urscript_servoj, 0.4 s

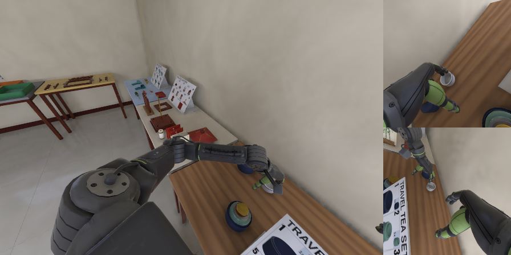R joints 81 74 -68 128 -98 67 -157, 414 -227 332, 3 1 -100, 84 55 2, 83, tips 15 -2 125, 24 95 126, 7 96 126, -10 40 66, -22 39 59. L joints 55 27 -66 99 43 -66 28, 513 24 156, 1 0 -100, -80 60 -1, 93, tips 15 7 124, 24 -101 126, 6 -101 125, -10 -40 64, -22 -39 58. Torso joints 472. Base. Camera 85 59 694, 56 55 -61, 70 -72 0
servoj([1.4145, 1.2876, -1.1795, 2.2405, -1.7151, 1.1651, -2.7437]) # right
rq_move(36) # right
set_thumb([0.015, -0.002, 0.125]) # right
set_index([0.024, 0.095, 0.126]) # right
set_middle([0.007, 0.096, 0.126]) # right
set_ring([-0.010, 0.040, 0.066]) # right
set_little([-0.022, 0.039, 0.059]) # right
servoj([0.9645, 0.4778, -1.1558, 1.7262, 0.7531, -1.1507, 0.4842]) # left
rq_move(8) # left
set_thumb([0.015, 0.007, 0.124]) # left
set_index([0.024, -0.101, 0.126]) # left
set_middle([0.006, -0.101, 0.125]) # left
set_ring([-0.010, -0.040, 0.064]) # left
set_little([-0.022, -0.039, 0.058]) # left
set_torso([0.472])
set_base([0.000, 0.000, 0.0000])

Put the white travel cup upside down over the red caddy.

servoj([1.4154, 1.2880, -1.1788, 2.2412, -1.7141, 1.1655, -2.7432]) # right
rq_move(35) # right
set_thumb([0.015, -0.003, 0.125]) # right
set_index([0.024, 0.096, 0.126]) # right
set_little([-0.021, 0.039, 0.059]) # right
servoj([1.0135, 0.2691, -1.1566, 1.2677, 0.7383, -0.9967, 0.3789]) # left
set_index([0.023, -0.100, 0.126]) # left
set_ring([-0.010, -0.040, 0.066]) # left
set_little([-0.022, -0.039, 0.059]) # left
set_base([0.000, 0.000, -0.0001])
